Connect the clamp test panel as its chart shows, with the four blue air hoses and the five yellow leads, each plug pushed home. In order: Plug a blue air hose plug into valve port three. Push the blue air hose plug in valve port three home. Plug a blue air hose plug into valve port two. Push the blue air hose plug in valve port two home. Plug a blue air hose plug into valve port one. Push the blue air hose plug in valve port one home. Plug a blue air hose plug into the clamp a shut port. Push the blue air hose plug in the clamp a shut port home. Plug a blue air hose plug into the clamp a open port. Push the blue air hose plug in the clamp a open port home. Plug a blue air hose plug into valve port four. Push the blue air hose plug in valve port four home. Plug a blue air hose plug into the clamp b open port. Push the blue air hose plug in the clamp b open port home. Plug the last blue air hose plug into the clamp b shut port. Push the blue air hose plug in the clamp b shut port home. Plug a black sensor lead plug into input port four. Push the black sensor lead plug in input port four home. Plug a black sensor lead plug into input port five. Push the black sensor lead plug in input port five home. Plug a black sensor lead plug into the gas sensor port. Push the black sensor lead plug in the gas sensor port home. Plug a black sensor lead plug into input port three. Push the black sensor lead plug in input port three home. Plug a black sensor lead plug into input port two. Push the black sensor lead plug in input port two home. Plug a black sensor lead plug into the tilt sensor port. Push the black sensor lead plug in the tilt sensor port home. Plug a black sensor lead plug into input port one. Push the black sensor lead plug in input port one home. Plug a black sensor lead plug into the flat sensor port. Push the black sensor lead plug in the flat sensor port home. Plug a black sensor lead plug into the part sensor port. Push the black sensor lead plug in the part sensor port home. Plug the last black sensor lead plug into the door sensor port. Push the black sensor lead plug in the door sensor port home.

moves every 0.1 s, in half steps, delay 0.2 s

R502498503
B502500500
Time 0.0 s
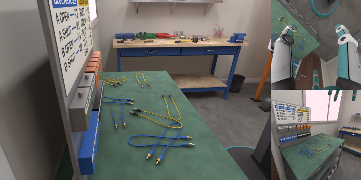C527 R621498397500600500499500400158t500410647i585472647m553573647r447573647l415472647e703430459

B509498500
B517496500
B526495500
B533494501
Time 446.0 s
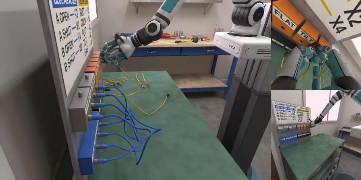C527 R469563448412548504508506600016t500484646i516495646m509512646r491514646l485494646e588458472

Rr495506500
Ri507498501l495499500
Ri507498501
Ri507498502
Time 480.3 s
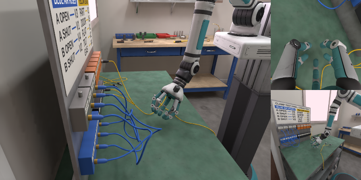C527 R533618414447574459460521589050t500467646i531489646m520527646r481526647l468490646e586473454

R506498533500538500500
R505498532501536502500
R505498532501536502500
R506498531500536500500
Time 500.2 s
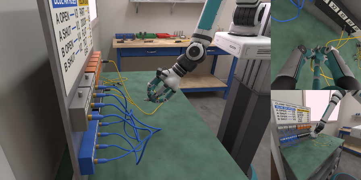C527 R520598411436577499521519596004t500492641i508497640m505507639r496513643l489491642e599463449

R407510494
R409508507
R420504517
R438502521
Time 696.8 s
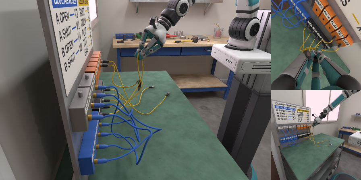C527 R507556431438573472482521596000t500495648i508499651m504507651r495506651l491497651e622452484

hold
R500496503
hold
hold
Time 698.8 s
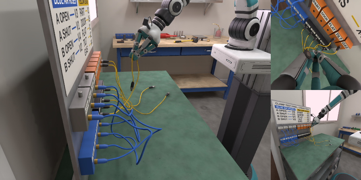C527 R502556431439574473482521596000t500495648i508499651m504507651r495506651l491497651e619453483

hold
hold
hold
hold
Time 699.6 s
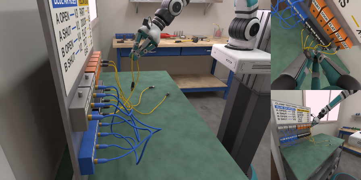C527 R502556431439574473482521596000t500495648i508499651m504507651r495506651l491497651e619453483

hold
hold
hold
hold
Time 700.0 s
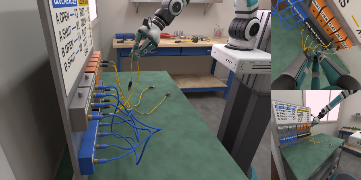C527 R502556431439574473482521596000t500495648i508499651m504507651r495506651l491497651e619453483

hold
hold
hold
hold
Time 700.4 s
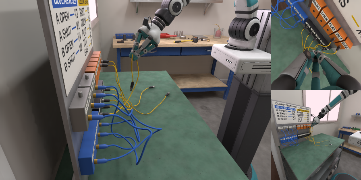C527 R502556431439574473482521596000t500495648i508499651m504507651r495506651l491497651e619453483

hold
hold
hold
hold
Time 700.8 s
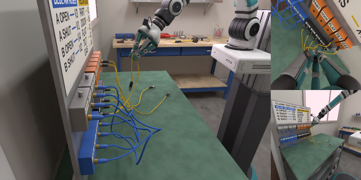C527 R502556431439574473482521596000t500495648i508499651m504507651r495506651l491497651e619453483

hold
hold
hold
hold
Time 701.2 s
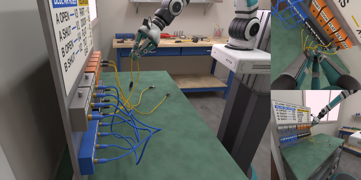C527 R502556431439574473482521596000t500495648i508499651m504507651r495506651l491497651e619453483

hold
hold
hold
hold
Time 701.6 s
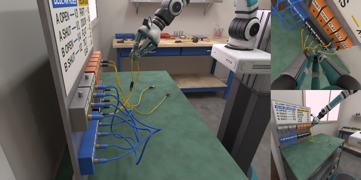C527 R502556431439574473482521596000t500495648i508499651m504507651r495506651l491497651e619453483

hold
hold
hold
hold
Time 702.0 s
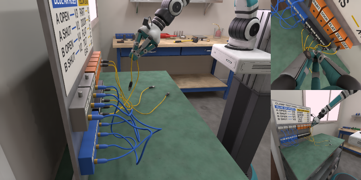C527 R502556431439574473482521596000t500495648i508499651m504507651r495506651l491497651e619453483

hold
hold
hold
hold
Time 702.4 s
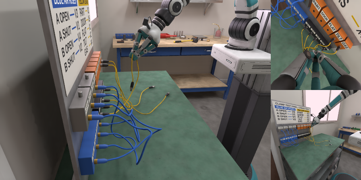C527 R502556431439574473482521596000t500495648i508499651m504507651r495506651l491497651e619453483

hold
hold
R517500502
R531504501500498503500
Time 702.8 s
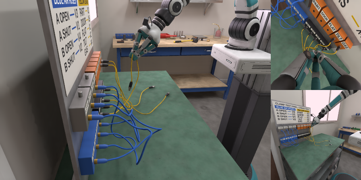C527 R502556431439574473482521596000t500495648i508499651m504507651r495506651l491497651e619453483

R537506499497496505500
R537510499497496505500
R537512499497496505500
R542514498497496505500
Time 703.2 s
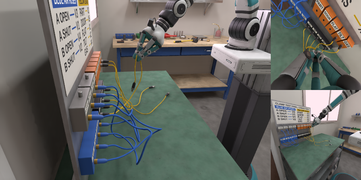C527 R507557430438573471480521596000t500495648i508499651m504507651r495506651l491497651e622452484

R540520499497498505500
R539522498497500505500
R536526494498502504500
R533530494500506503500
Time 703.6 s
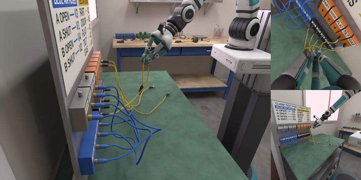C527 R514560430436570469478522595000t500495648i508499651m504507651r495506651l491497651e625451484

R532540493500512500500
R530548489500516500500
R527552486502522499500
R525554486500524497500
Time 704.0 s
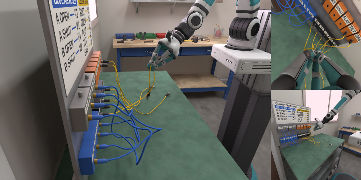C527 R522568428433568471482523596000t500495648i508499651m504507651r495506651l491497651e625451482

R520550487500526497500
R517546489500530497500
R514544489500532497500
R511542489500530497500
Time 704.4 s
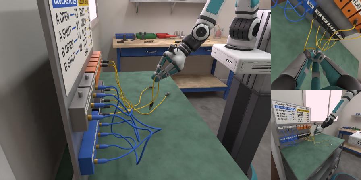C527 R527580425430569483499522598000t500495648i508499651m504507651r495506651l491497651e620455473

R513542487499530496500
R516540485499530496500
R520538477500528497500
R525538467500526497500
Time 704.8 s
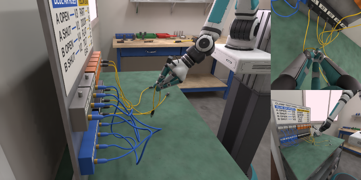C527 R529590422430571500522522595000t500496647i508499651m504507651r495506651l491497651e615461463

R532536463499524496500
R534534459499522496500
R531532458499520498500
R526534459499518498500
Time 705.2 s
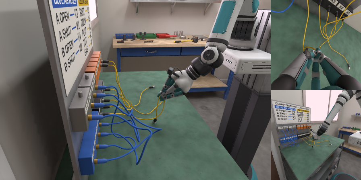C527 R535599416433573514541521589000t500496647i508499651m504507651r495506651l491497651e613468452

R525536460499516498500
R523536464499514498500
R520534467500512500500
R517534466500512500500
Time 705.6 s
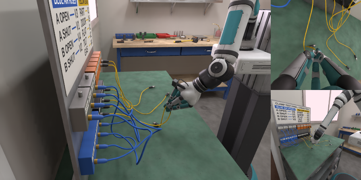C527 R541607407437574523554520582000t500496647i508499651m504507651r495506651l491497651e613477441

R517534469500510500500
R516534472498508501500
R514532476498506501500
R512530480500506500500
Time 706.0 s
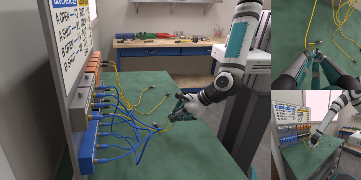C527 R544615399440574529561520577000t500496647i508499651m504507651r495506651l491497651e613485433

R511528481500504500500
R510526484500504500500
R509524488
R506520488
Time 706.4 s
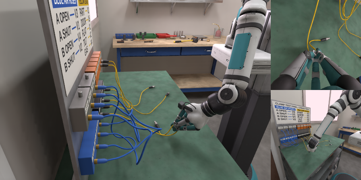C527 R547622394441574532564520574000t500496647i508499651m504507651r495506651l491497651e613493428

R505512493
R503504498498502501500
hold
R502498503500500500500
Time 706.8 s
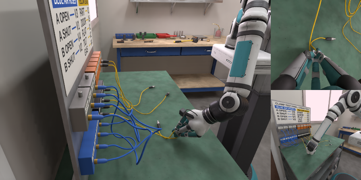C527 R548627391441574532565520573000t500496647i508499651m504507651r495506651l491497651e613498425

hold
hold
hold
hold
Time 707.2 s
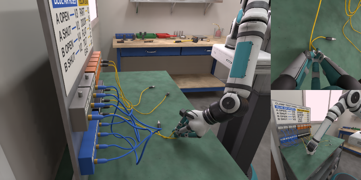C527 R548627391441574533566521572000t500496647i508499651m504507651r495506651l491497651e613498425

R503504500t500526480i458513467m475463466r527465466l544515465
R503508500t500516488i470508480m483475480r519476480l531511479
R501506502t500501497i492501493m497495495r504496495l507503494
Rt500490501i504497497m503503496r498504496l497500496
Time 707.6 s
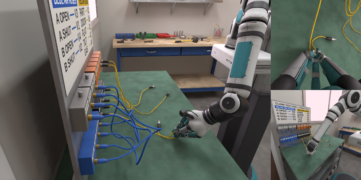C527 R548627391441574533566521572000t500496647i508499651m504507651r495506651l491497651e613499425

Rt500488499i508496494m505506495r495509495l492498494
Rt500484499i514495493m508510499r490516497l484496496
Rt500483499i512496497m506508499r492513497l485496493
Rt500489500i507498501m504506500r496506500l485497496
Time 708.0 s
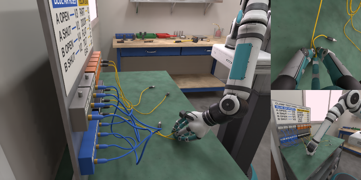C527 R548628391441574533566521572004t500491647i511496650m506509649r493508649l489496650e613499425

Rt500498500l489498497
Rt500505499i497501499m494492496r503495499l501501500
Rt500515494i484505491m487481489r510485491l518506496
Rt500500501i500501500m501501500r500499501l495498504
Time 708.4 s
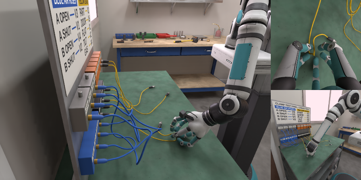C527 R548628391441574533566521572031t500474646i522493646m512517647r486519646l473492642e613499425

Rt500498502i503499502l494498504
Rt500490504i511497505m511515505r494510505l494498505
Rt500492501i510497502m508511502r494509502l499499502
Ri507498501
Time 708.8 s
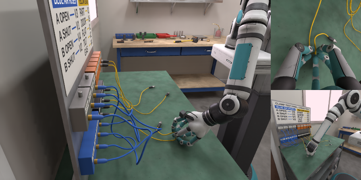C527 R548628391441574533566520572019t500480645i517494645m509512644r489514645l475492645e613499425

Rt500497500
hold
Rt500496500i504499500m502504500r498503500l496499500
Rt500495500i505498500m503504500r497504500l495499500
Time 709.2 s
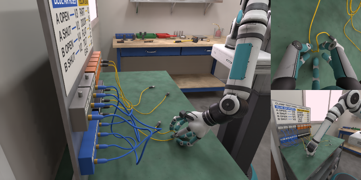C527 R548628391441574533566520572039t500472646i526492647m516522646r484522647l474491647e613499425

hold
hold
hold
R503496500
